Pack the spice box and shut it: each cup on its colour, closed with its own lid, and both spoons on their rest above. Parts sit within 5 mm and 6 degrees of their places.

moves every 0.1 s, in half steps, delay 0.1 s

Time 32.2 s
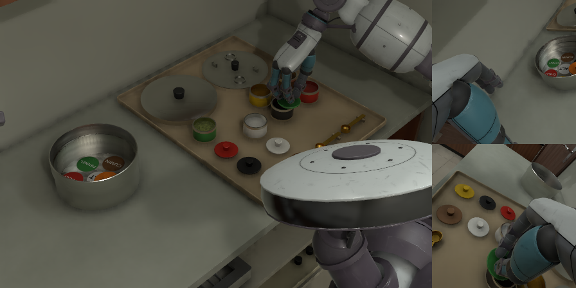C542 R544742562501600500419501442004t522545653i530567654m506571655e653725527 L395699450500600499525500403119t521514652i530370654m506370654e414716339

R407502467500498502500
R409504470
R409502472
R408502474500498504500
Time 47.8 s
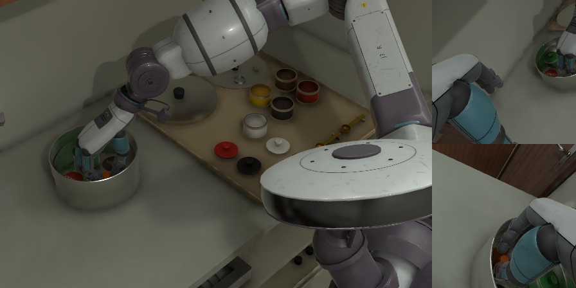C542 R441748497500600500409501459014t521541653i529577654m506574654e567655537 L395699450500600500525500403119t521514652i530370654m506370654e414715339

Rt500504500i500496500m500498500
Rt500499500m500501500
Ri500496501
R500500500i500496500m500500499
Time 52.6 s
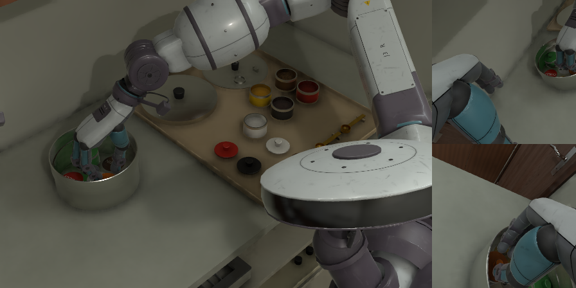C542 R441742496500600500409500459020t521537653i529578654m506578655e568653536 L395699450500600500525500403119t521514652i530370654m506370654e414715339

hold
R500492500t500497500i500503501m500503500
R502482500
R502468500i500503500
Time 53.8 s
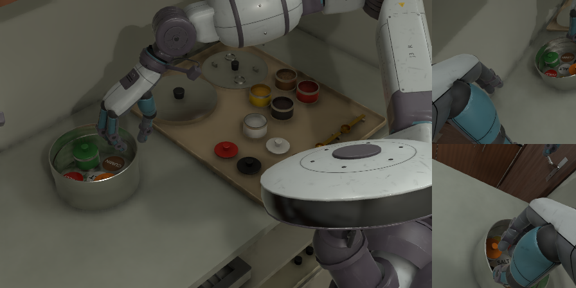C542 R457729506499600500411500454027t521534653i529581654m506581655e587656539 L395699451500600500525500403119t521514652i530370654m506370654e414716339

R599510553500490498500
R599512553500490498500
R596512555498490498500
R597514553498490498500
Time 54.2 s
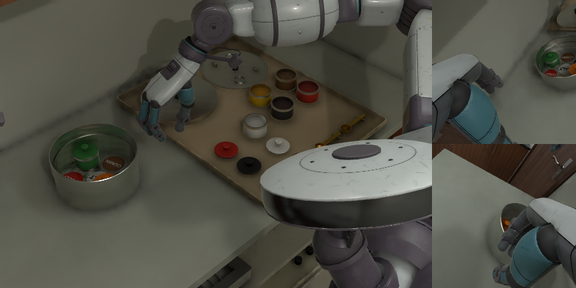C542 R477730516499600500414499448027t521534653i529581654m506581655e608669542 L395699450500600500525500403119t521514652i530370654m506370654e414716339

R595514551500490498500
R593512549500490496500
R589510548500490496500
R580514543500492498500
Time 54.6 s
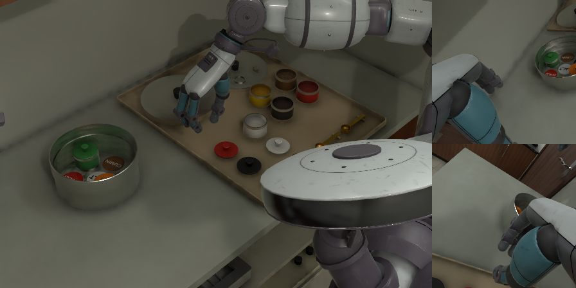C542 R496733526499600500418499442027t521534653i529581654m506581655e626683541 L395699450500600500525500403119t521514652i530370654m506370654e414716339

R562524537500494498500
R538536524
R515542512
R502536502
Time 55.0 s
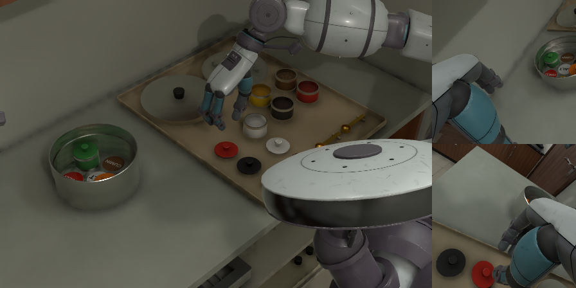C542 R507738533499600500420499440027t521534653i529581654m506581655e636695538 L395699451500600500525500403119t521514652i530370654m506370654e414715339

R500526500
hold
R500504500
hold
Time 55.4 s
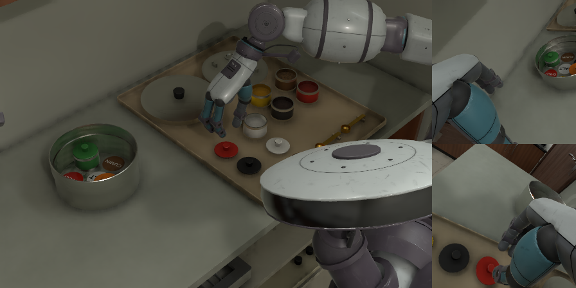C542 R507742533500600500420500440027t521534653i529581654m506581655e636696538 L395699450500600500525500403119t521514652i530370654m506370654e414715339

hold
hold
R502500500
R504500502 L504500504 B500502500
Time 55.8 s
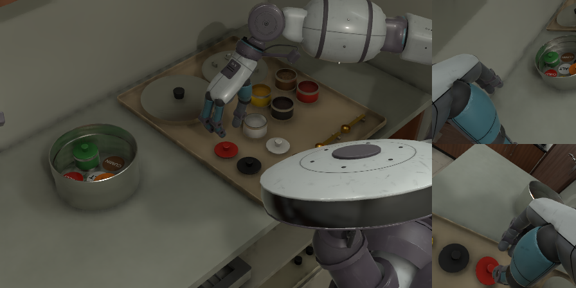C542 R507742533500600500420500440027t521534653i529581654m506581655e636696538 L395699450500600500525500403119t521514652i530370654m506370654e414715339

R505500507 L505500509 B500504500
R505500511 L507500511 B500507500
R508500515 L507500513 B500509500
R510500519 L510500517 B500511500
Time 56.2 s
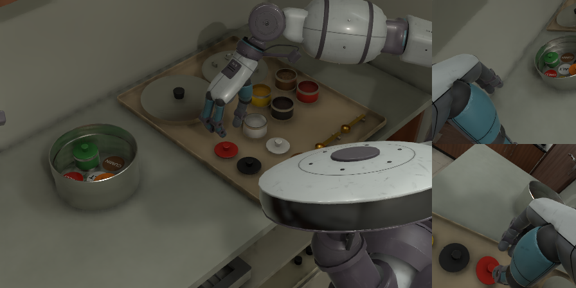C542 R507743533500600500420500440027t521534653i529581654m506581655e636696537 L395699451500600499525500403119t521514652i530370654m506370654e414715339

R514500522 L512500521 B500512500
R513500524 L515500524 B500514500
R515500526 L515500526 B500515500
R517500526 L517500528 B500516500
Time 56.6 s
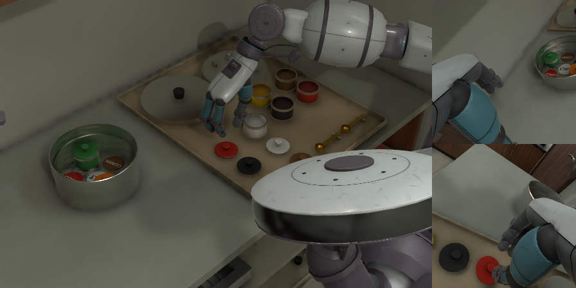C542 R507743533500600500420500440027t521534653i529581654m506581655e635698532 L395699451500600499525499403119t521514652i530370654m506370654e411715338

R517500528 L517500528 B500517500
R517500530 L519500528 B500517500
R517500530 L517500528 B500517501
R517500528 L515500528 B500516501
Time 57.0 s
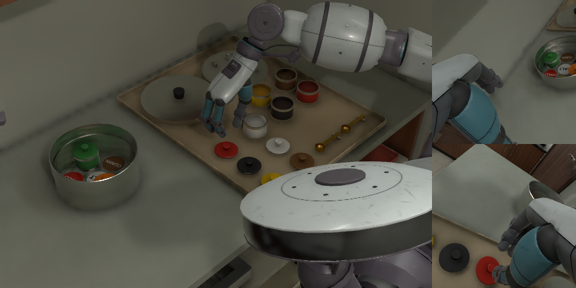C542 R507742533500600500420500440027t521534653i529581654m506581655e633700526 L395699451500600499525499403119t521514652i530370654m506370654e408715338

R517500528 L515500528 B500516500
R515500526 L517500526 B500515500
R513500524 L515500524 B500514500
R512500519 L514500522 B500512500
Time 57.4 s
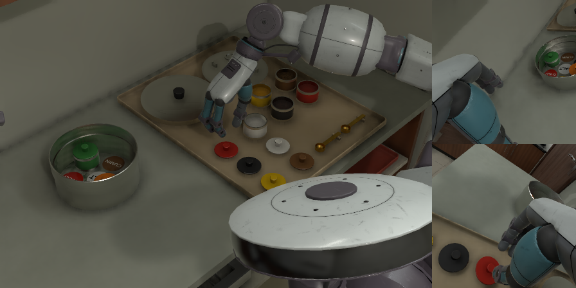C542 R507742533500600500420500440027t521534653i529581654m506581655e631702519 L395699450500600499525500403119t521514652i530370654m506370654e405714337

R510500517 L510500517 B500510500
R510500515 L510500515 B500508500
R507500511 L507500511 B500506500
R503500506 B500504500
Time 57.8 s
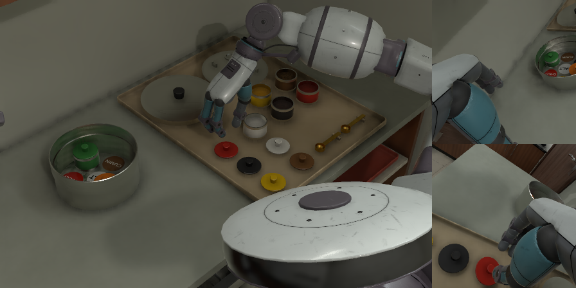C542 R507742533500600500420500440027t521534653i529581654m506581655e629703515 L395699450500600499525500403119t521514652i530370654m506370654e403714336

R502500504 L502500502
L500500502
hold
hold
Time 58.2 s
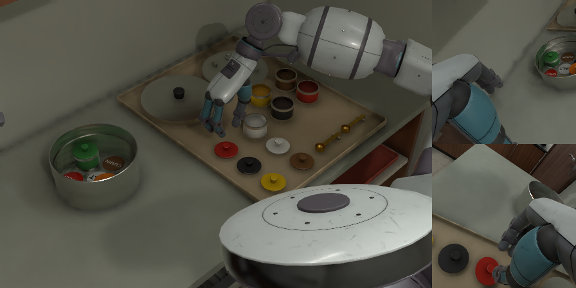C542 R507742533500600500420500439027t521534653i529581654m506581655e629703515 L395699450500600500525500403119t521514652i530370654m506370654e403714336

hold
hold
R498506500
R498514500
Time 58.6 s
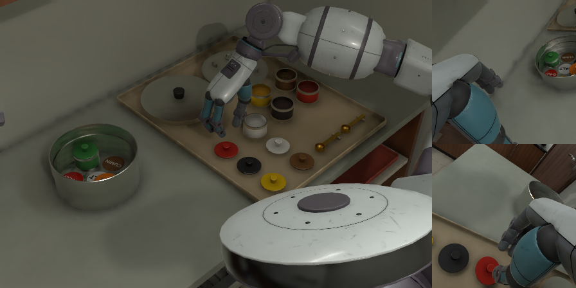C542 R507742533500600500420500440027t521534653i529581654m506581655e629703515 L395699450500600500525500403119t521514652i530370654m506370654e403714336

R500524500
R502530500
R502534500
R500534500
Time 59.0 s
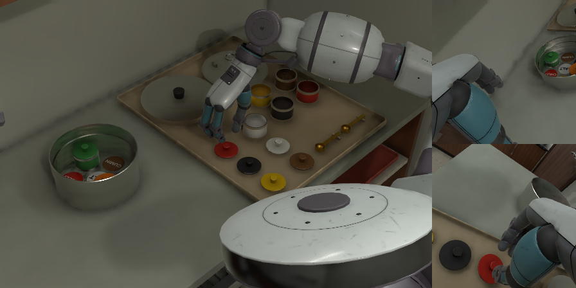C542 R507746533500600500420500440027t521534653i529581654m506581655e629704514 L395699450500600500525500403119t521514652i530370654m506370654e403714336

R500530500
R500528500
R500524498
R500522498
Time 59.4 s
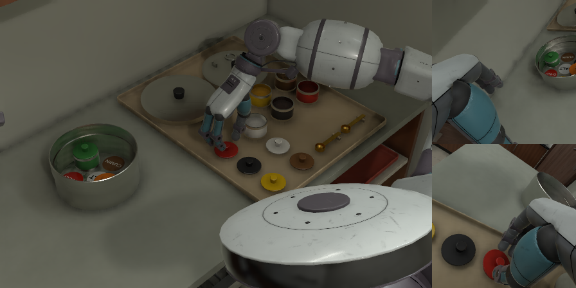C542 R507754533500600500420500439027t521534653i529581654m506581655e630705514 L395699450500600500525500403119t521514652i530370654m506370654e403714336

R498516500
R498512500
hold
hold
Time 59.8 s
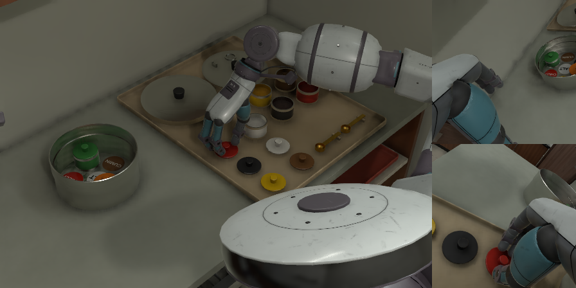C542 R507757533500600500420500440027t521534653i529581654m506581655e629705514 L395699450500600500525500403119t521514652i530370654m506370654e403714336

hold
Rt500503500i500499500m500498500
Rt500506500i500496500m500495500
Rm500495500
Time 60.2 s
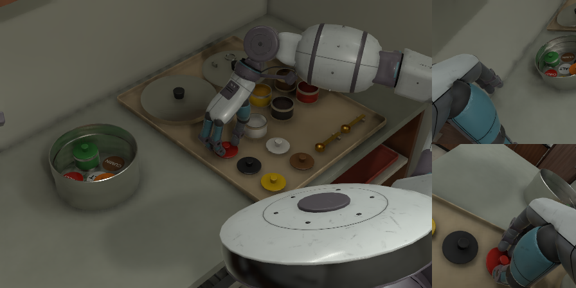C542 R507757533500600500420500440025t521536653i529581654m506580655e630705514 L395699450500600500525500403119t521514652i530370654m506370654e403714336

Rt500505500i500496500m500495500
Rt500505500i500496500m500495500
Rt500505500i500496500m500495500
Rt500505500i500495500m500495500
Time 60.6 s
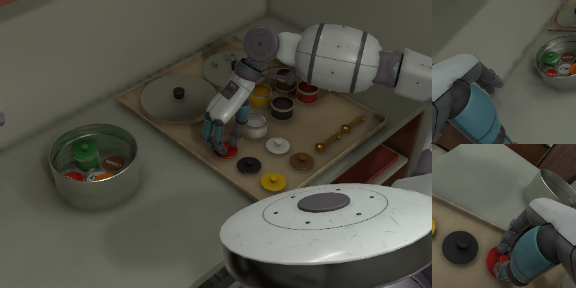C542 R507757533500600500420500440012t521542653i529576654m506574655e630705514 L395699450500600500525500403119t521514652i530370654m506370654e403714336

Rt500500499i500495500m500499500
Rt500502499i500499500m500499499
Rt500506498i500498499m500498499
Rt501512497i500497498m500497498
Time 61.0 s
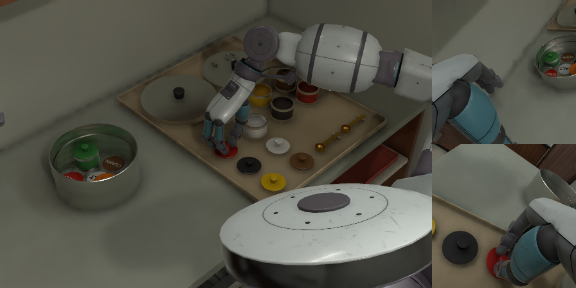C542 R507757533500600500420500440010t521543653i529573655m506572655e630705514 L395699450500600500525500403119t521514652i530370654m506370654e403714336

Rt501510498m500497499
Ri500496499
Rt500507498m500496499
hold
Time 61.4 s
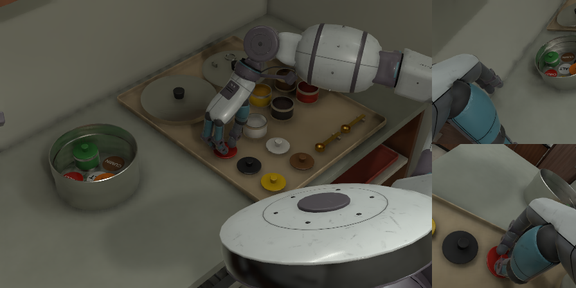C542 R507757533500600500420500440007t522546653i530573654m506572655e630705514 L395699450500600500525500403119t521514652i530370654m506370654e403714336

Ri500495498
hold
hold
R500494500
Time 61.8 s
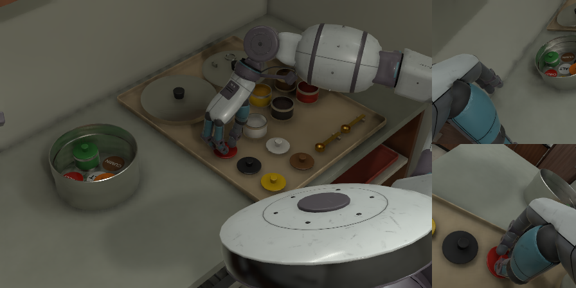C542 R507757533500600500420500440007t522545653i530572654m506572655e630705514 L395699450500600500525500403119t521514652i530370654m506370654e403714336

R500486500
R500476500
R500468500
R500458500
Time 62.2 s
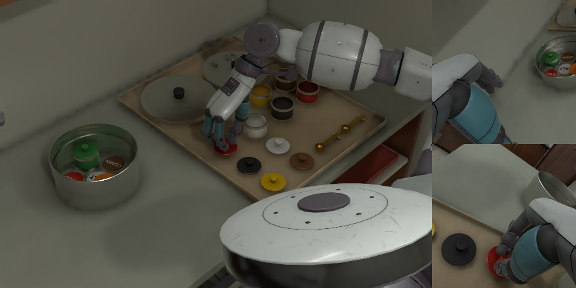C542 R507754533500600500420500439007t522545653i530572654m506572655e630705514 L395699450500600500525500403119t521514652i530370654m506370654e403714336

R502450502
R511452511500504500500
R524458523500508500500
R540476537500518500500
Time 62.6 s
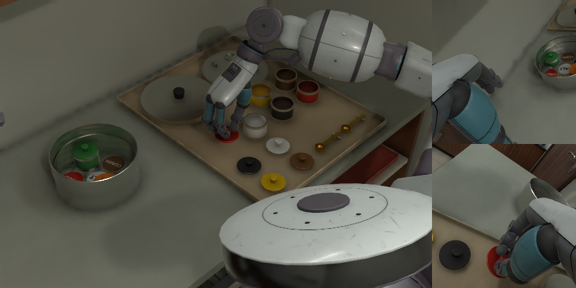C542 R508744534500600500419500441007t522545653i530572654m506572655e629704514 L395699450500600500525500403119t521514652i530370654m506370654e403714336

R553490548500526500500
R562500559500530500500t500508497m501496498
R567500564500530498500t500510497i500495499m501495498e531550475
R569500564500530498500t500511497
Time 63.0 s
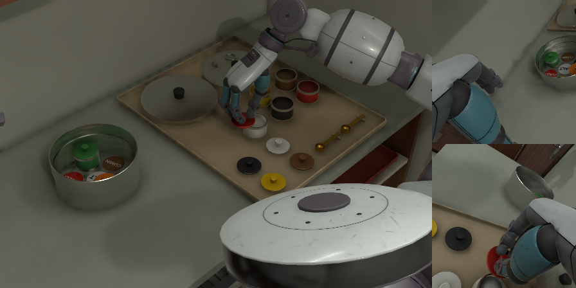C542 R519742545499600500410499456006t522545653i530572654m506572655e635714510 L395699450500600500525500403119t521514652i530370654m506370654e403714336

R567498564500530498500
R567502564500530498500
R567500566500530500500i499494498
R569500566502530500500e520526482
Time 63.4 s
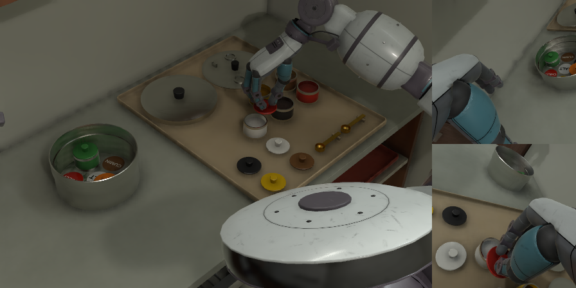C542 R532742558500600499403500476006t522546653i530572654m506572655e640724506 L395699450500600500525500403119t521514652i530370654m506370654e403713336

R569500566502530498500
R569500562502530498500
R566498560500528498500
R560500555500526498500
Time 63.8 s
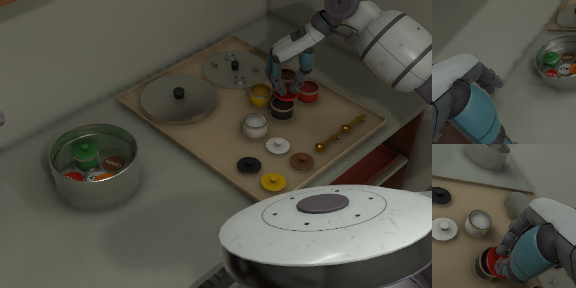C542 R545742569499600500400499494006t522546653i530572654m506572655e644729502 L395699450500600500525500403119t521514652i530370654m506370654e403714336

R553500552502524498500
R545500547502522498500
R540500541502518498500
R529502529502514498500
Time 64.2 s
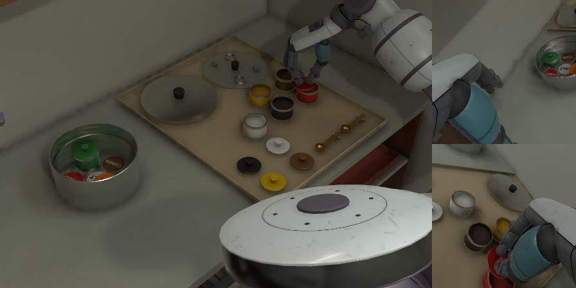C542 R557742581500600499401500513006t522546653i530572654m506572655e645732500 L395699450500600500525500403119t521514652i530370654m506370654e403714336

R520506520502510500500
R507508511
R502510504
R500508500500500498500
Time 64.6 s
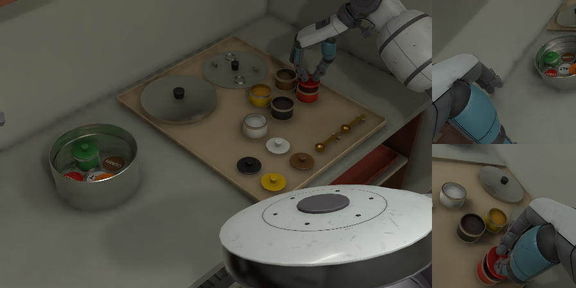C542 R560743585499600500402499519006t522546653i530572654m506572655e646733500 L395699450500600500525500403119t521514652i530370654m506370654e403714336

R500504500
hold
hold
hold
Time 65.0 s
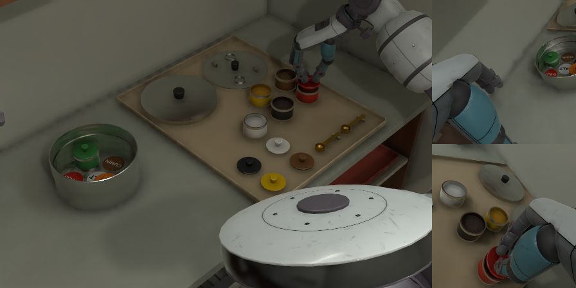C542 R560744585500600500402500519006t522546653i530572654m506572655e646733500 L395699450500600500525500403119t521514652i530370654m506370654e403714336

R500504502
R500506504
R500510502
R498510502
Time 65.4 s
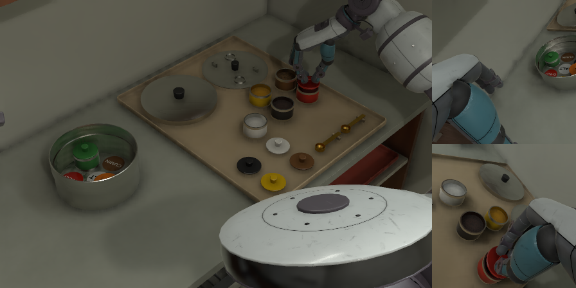C542 R560745585500600500402500519006t522546653i530572654m506572655e646733500 L395699450500600500525500403119t521514652i530370654m506370654e403714336

R500510500
R500508500
R500508498e505498494
R500508498
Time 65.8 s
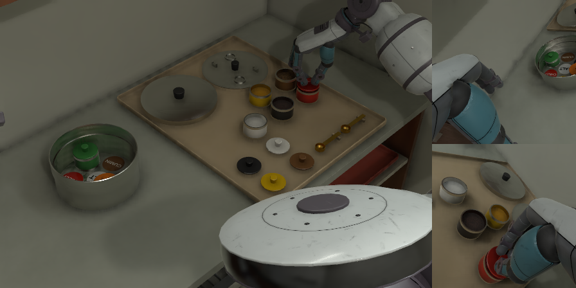C542 R560746585500600500402500519006t522546653i530572654m506572655e646733499 L395699450500600500525500403119t521514652i530370654m506370654e403714336

R500508500
R500510500
R500508502
R500510502
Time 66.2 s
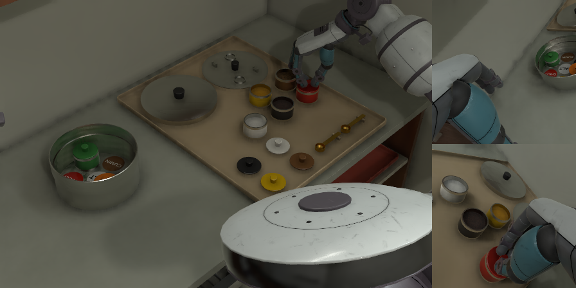C542 R560748585500600500402500519006t522546653i530572654m506572655e646733499 L395699450500600500525500403119t521514652i530370654m506370654e403713336

R500512502
R500514502
R500514502
hold
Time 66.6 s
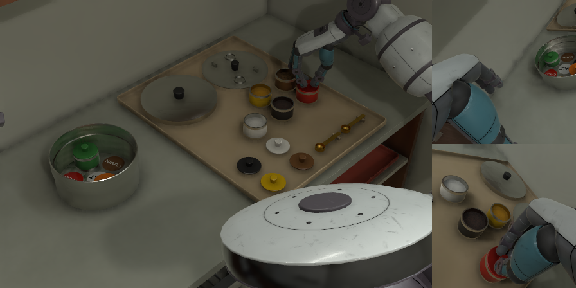C542 R560748585500600500402500519006t522546653i530572654m506571655e646733499 L395699450500600500525500403119t521514652i530370654m506370654e403713336

hold
R500510502
R500506500t499510496i500495498m500495497
R500502500
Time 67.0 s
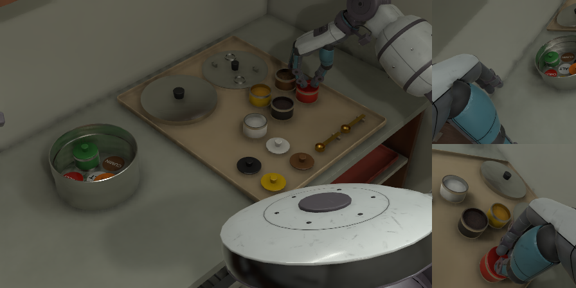C542 R560748585500600500402500519006t522546653i530572654m506571655e646733499 L395699450500600500525500403119t521514652i530370654m506370654e403713336

R502498502
R502492502
R500488502
R498484500
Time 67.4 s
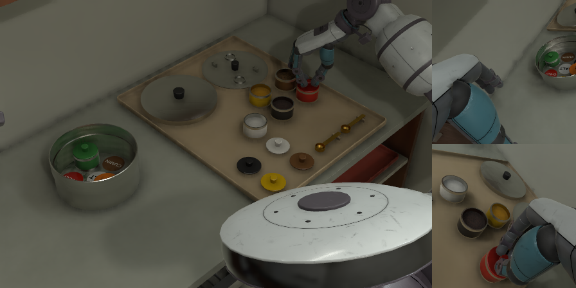C542 R560747585500600500402500519006t521545653i530572654m506571654e646733499 L395699450500600500525500403119t521514652i530370654m506370654e403713336

R498484500
R500488500
hold
hold
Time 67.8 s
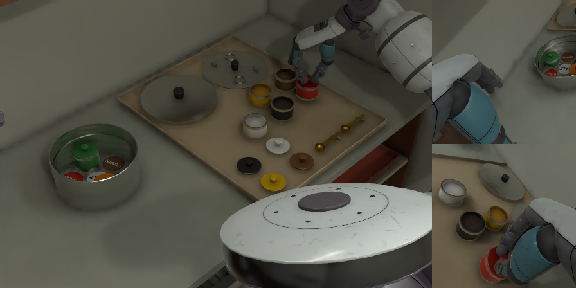C542 R560745585500600500402500519006t521545653i530572654m506571654e646732500 L395699450500600500525500403119t521514652i530370654m506370654e403713336

hold
R498494498
R498486498
R498474498
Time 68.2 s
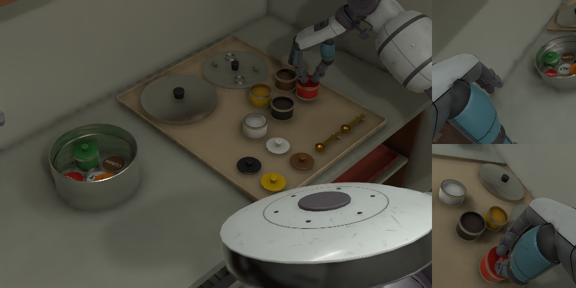C542 R560744585500600500402500519006t521545653i530572654m506571654e646732500 L395699450500600500525500403119t521514652i530370654m506370654e403713336

R498466500
R496454500
R494446497
R487436492
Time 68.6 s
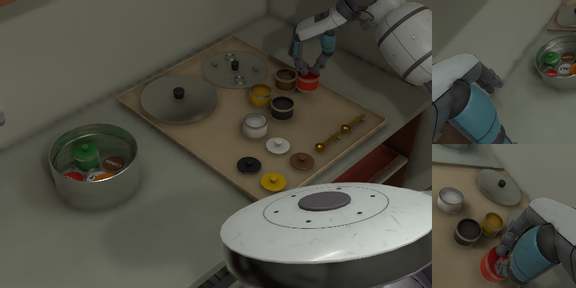C542 R559737585500600500402500519006t521545653i530572654m506571654e644730501 L395699450500600500525500403119t521514652i530370654m506370654e403713336

R476434485
R458442479500506500500
R445460472500514500500
R434478464500522500500
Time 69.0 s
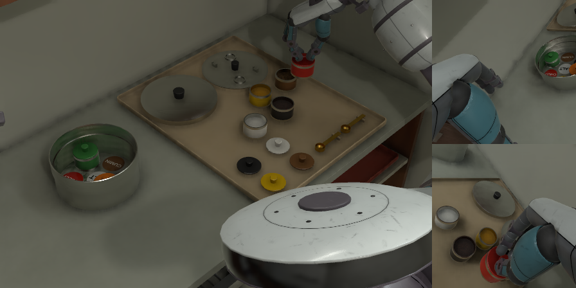C542 R555726582500600500402500520006t521545653i530572654m506571654e642725504 L395699450500600500525500403119t521514652i530370654m506370654e403713336

R428490462500526500500e502488502
R424498457500526500500
R423500455500524502500
R419498455500524502500
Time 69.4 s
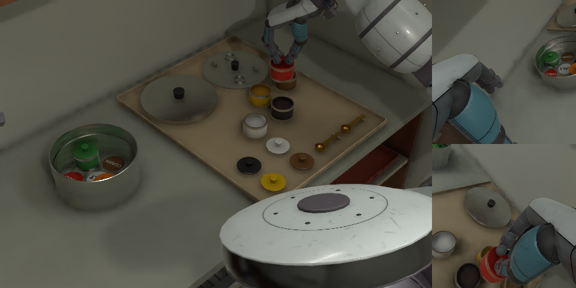C542 R541723575501600500407501536006t521545653i530572654m506571654e641722505 L395699450500600499525500403119t521514652i530370654m506370654e403714336

R419500455500524502500
R419500455500524502500
R418498457502524502500
R418498459502524500500
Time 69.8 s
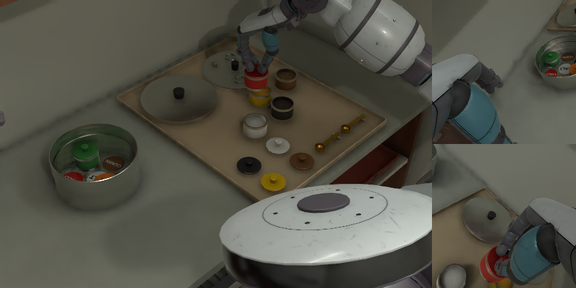C542 R524723566500600499414501551006t521545653i530572654m506571654e639717508 L395699450500600499525500403119t521514652i530370654m506370654e403714336

R416498458500524500500
R418500457500524500500
R420500457500524502500
R420500457502524502500
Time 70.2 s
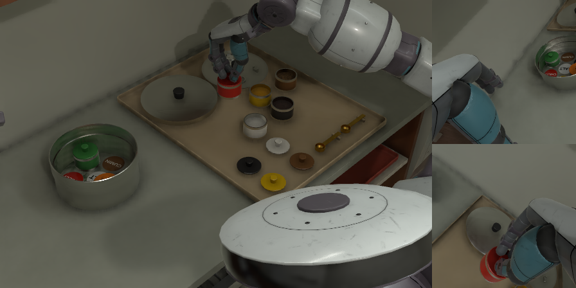C542 R506723556501600500426501567006t521545653i530572654m506571654e632706513 L395699450500600499525500403119t521514652i530370654m506370654e403714336

R420500457502524502500
R419500455500522500500
R419500455500522500500
R418500457500524500500e423428520
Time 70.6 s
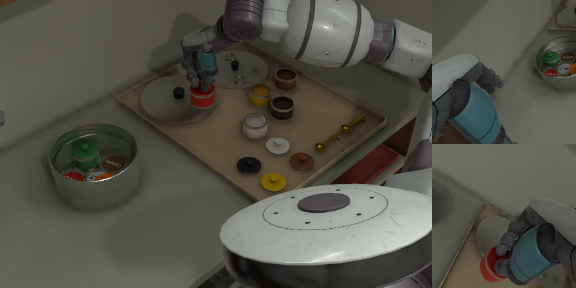C542 R490723547501600499438501578006t521545653i530572654m506571654e621692517 L395699450500600499525500403119t521514652i530370654m506370654e403714336

R418500459500524502500
R418500461500524502500
R418500461502524500500
R418500459502524500500
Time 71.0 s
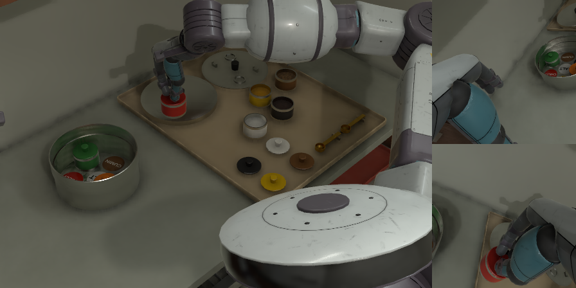C542 R473723539500600499452501588006t521545653i530572654m506571654e604677521 L395699451500600499525500403119t521514652i530370654m506370654e403714336

R420502457500524500500e395442500
R420500457500524500500
R420500457500524500500
R420498457502524500500
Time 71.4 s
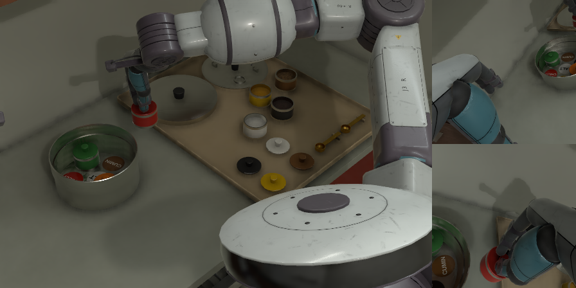C542 R457724530500600499468501595006t521546653i530572654m506571654e583664521 L395699450500600499525500403119t521514652i530370654m506370654e403714336

R418496457502524500500e389462482
R418498457500522500500
R418498459500522500500
R422500459500522500500
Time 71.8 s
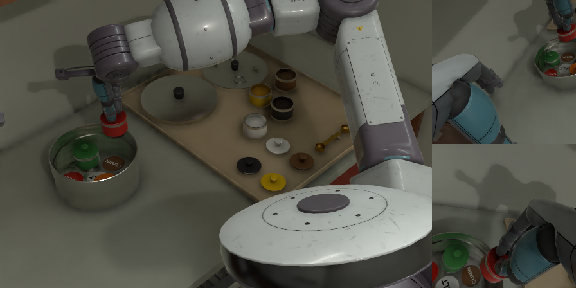C542 R440723521500600499484501599006t521546653i530572654m506571654e561656517 L395699450500600499525500403119t521514652i530370654m506370654e403714336

R426500459502522500500
R432500464502520500500
R439500469502518500500
R450502476500514500500
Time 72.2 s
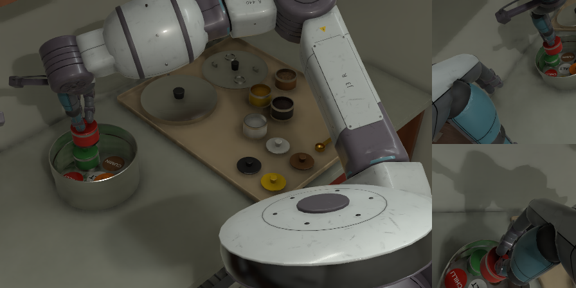C542 R426723513500600500499500600006t521546653i530572654m506571654e540651510 L395699450500600499525500403119t521514652i530370654m506370654e403714336

R458502479500512502500e446504482
R468500484500510502500
R477500487e469512492
R489500495500504500500
